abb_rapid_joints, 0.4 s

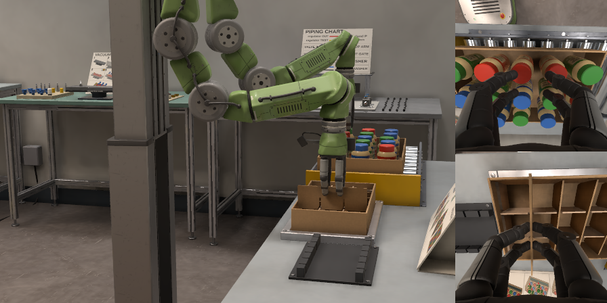R joints -7 -15 30 86 136 126 58, 420 -157 48, 0 0 -100, 10 100 0, 0, tips 19 -5 146, 18 7 146, -18 7 146, -18 -6 145. L joints 24 2 22 93 111 158 -9, 442 360 136, 0 0 -100, 11 99 0, 44, tips 18 30 147, 18 -30 147, -18 -30 147, -18 30 147. Torso joints 847. Base. Camera 454 -1881 474, -17 97 -19, 99 17 -1
T_ROB_R: MoveAbsJ [-6.8,-15.1,30.0,86.2,135.5,126.0,57.9], vmax, fine, tool0;
T_ROB_R: g_MoveTo 0.0;
T_ROB_R: Set_thumb [18.5,-5.3,146.1];
T_ROB_R: Set_index [18.4,7.1,145.9];
T_ROB_R: Set_middle [-18.4,6.8,145.8];
T_ROB_R: Set_ring [-18.4,-5.7,145.3];
T_ROB_L: MoveAbsJ [24.3,1.7,21.9,93.0,111.5,157.9,-8.9], vmax, fine, tool0;
T_ROB_L: g_MoveTo 43.6;
T_ROB_L: Set_thumb [18.4,29.8,146.9];
T_ROB_L: Set_index [18.4,-29.8,146.5];
T_ROB_L: Set_middle [-18.4,-29.8,146.5];
T_ROB_L: Set_ring [-18.4,29.8,146.5];
Set_torso [847.5];
Set_base [0.0,0.0,0.0];

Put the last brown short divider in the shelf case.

T_ROB_R: MoveAbsJ [-6.8,-12.5,23.9,83.2,141.5,115.7,63.8], vmax, fine, tool0;
T_ROB_R: g_MoveTo 0.5;
T_ROB_R: Set_thumb [18.5,17.8,131.7];
T_ROB_R: Set_index [18.4,-26.0,124.2];
T_ROB_R: Set_middle [-18.4,-26.0,123.6];
T_ROB_R: Set_ring [-18.4,24.7,125.0];
T_ROB_L: g_MoveTo 43.7;
T_ROB_L: Set_thumb [18.4,30.3,146.3];
T_ROB_L: Set_index [18.4,-30.1,146.6];
T_ROB_L: Set_middle [-18.4,-30.1,146.6];
T_ROB_L: Set_ring [-18.4,30.1,146.6];
